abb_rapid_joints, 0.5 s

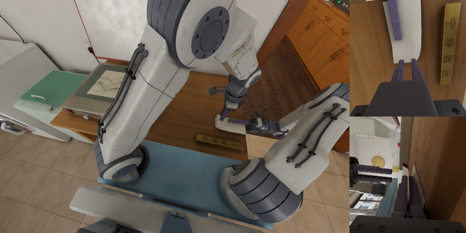R joints 39 72 97 50 97 99, 595 -205 797, -3 100 -1, 0 -1 -100, 2. L joints -47 31 102 3 45 -45, 576 -146 852, 0 -5 -100, -100 0 0, 15. Torso joints 608. Camera 227 15 1335, 52 12 -84, 22 -98 0
T_ROB_R: MoveAbsJ [39.3,71.6,97.0,49.7,96.7,98.7], vmax, fine, tool0;
T_ROB_R: g_MoveTo 1.8;
T_ROB_L: MoveAbsJ [-47.1,31.3,102.3,2.7,44.7,-45.0], vmax, fine, tool0;
T_ROB_L: g_MoveTo 14.8;
Set_torso [607.8];

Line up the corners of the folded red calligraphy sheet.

T_ROB_R: MoveAbsJ [39.3,72.5,96.3,49.6,96.4,98.5], vmax, fine, tool0;
T_ROB_R: g_MoveTo 0.0;
T_ROB_L: MoveAbsJ [-47.7,33.7,98.3,1.7,49.0,-43.4], vmax, fine, tool0;
Set_torso [607.0];
